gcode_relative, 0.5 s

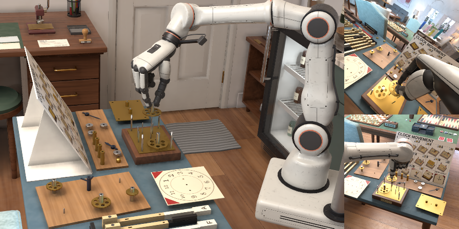R 564 132 172, -8 13 -99, 65 76 5, 0, tips 22 51 177, 23 78 179, 9 65 89, -14 61 80, -31 59 73. Base. Camera 70 1614 913, 25 -86 -45, -95 -31 7

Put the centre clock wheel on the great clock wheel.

G91 G1 X-0.3 Y-0.2 Z-15.9
